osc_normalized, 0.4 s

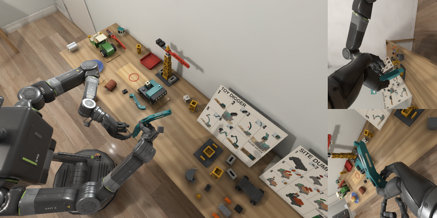R 560 110 287, -46 84 -29, 59 5 -80, 28, tips 16 25 124, 24 68 125, 6 68 125, -10 43 56, -22 42 51. L 479 91 259, 81 15 -57, -28 95 -14, 40, tips 15 -19 124, 24 -75 125, 6 -74 125, -10 -40 66, -21 -39 60. Base. Camera 645 -288 1138, 2 49 -87, 100 -3 0

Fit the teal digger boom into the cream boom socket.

[0.010, 0.015, -0.007, 0.000, 0.001, 0.000, 0.74, 0.000, 0.000, 0.000, 0.000, 0.000, 0.000, 0.000, 0.000, 0.000, 0.000, 0.000, 0.000, 0.000, 0.000, 0.000, 0.009, 0.015, -0.006, 0.000, 0.001, 0.000, 0.16, 0.000, 0.000, 0.000, 0.000, 0.000, 0.000, 0.000, 0.000, 0.000, 0.000, 0.000, 0.000, 0.000, 0.000, 0.000, -0.045, -0.090, 0.000]
